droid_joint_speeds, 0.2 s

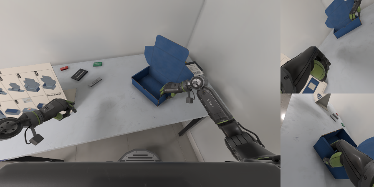R joints 22 33 -23 95 -112 72 134, 465 -164 839, 4 8 -100, 38 92 9, 12, tips 15 41 124, 22 69 127, 3 66 126, -13 62 119, -37 59 104. L joints 91 108 -126 127 -71 8 134, 333 337 917, 30 -18 -94, -80 49 -34, 0, tips 21 -44 80, 17 -48 124, 6 -44 75, -10 -40 67, -22 -39 60. Torso joints 461. Base. Head 0 55. Camera 93 1 1419, 57 0 -82, 0 -100 0

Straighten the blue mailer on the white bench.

[0.00, 0.00, 0.00, 0.00, 0.00, 0.00, 0.00, 1.00, -0.001, -0.007, 0.003, 0.004, -0.005, 0.000, 0.000, -0.012, 0.004, -0.002, -0.011, 0.004, 0.000, 0.000, 0.000, 0.00, 0.00, 0.00, 0.00, 0.00, 0.00, 0.00, 1.00, 0.000, 0.000, 0.000, 0.000, 0.000, 0.000, 0.000, 0.000, 0.000, 0.000, 0.000, 0.000, 0.000, 0.000, 0.000, 0.000, 0.000, 0.000, 0.00, 0.00, 0.00]
